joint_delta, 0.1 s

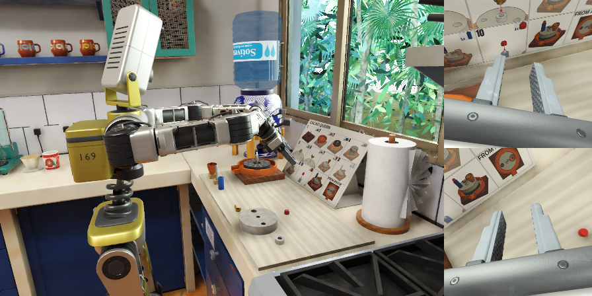R joints 95 3 -98 66 -123 80 89, 626 -16 181, 61 -20 -77, -34 -94 -3, 31. L joints 87 30 -86 63 -100 52 12, 694 161 181, 59 -27 -76, -39 -92 2, 30. Torso joints 490. Base. Camera 121 -987 531, 23 94 -27, 97 -24 -4

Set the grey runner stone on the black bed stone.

R500499500500500501500500 L500502500502499500501500 B500500433
